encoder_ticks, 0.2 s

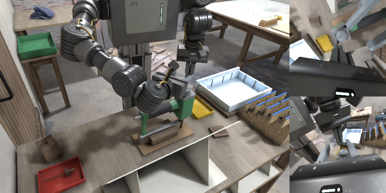R joints 89 17 -106 60 -9 84 -113, 556 -8 307, -61 77 -17, 79 62 0, 51. L joints 117 6 -109 94 -71 25 153, 514 50 272, 0 0 -100, -43 -90 0, 3. Torso joints 756. Base. Camera 1093 -322 687, -75 25 -61, 31 95 1
3064,2242,841,2727,1940,3004,764,51,3377,2111,802,3118,1237,2335,3784,3,756,0,0,2048

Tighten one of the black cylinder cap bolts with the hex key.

3064,2243,841,2728,1940,3004,764,51,3377,2110,803,3118,1237,2337,3783,0,756,0,0,2048
